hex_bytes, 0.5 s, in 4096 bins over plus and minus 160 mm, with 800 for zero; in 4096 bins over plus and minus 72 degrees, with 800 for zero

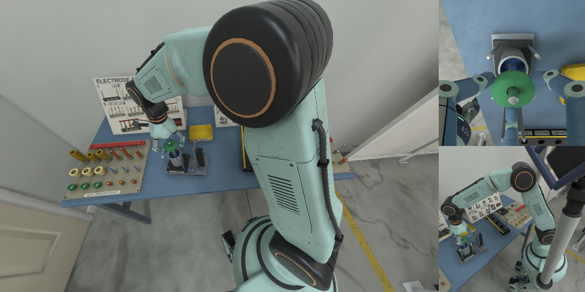R -201 484 352, -2 100 0, 54 1 84, 53, tips 0 -33 146, 30 18 146, -30 17 146. Base. Head -24 54. Camera 1520, 0 81 58, 100 0 0

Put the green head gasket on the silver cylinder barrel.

80A80A844800800800BC3800800800800800800800800800800800800800800
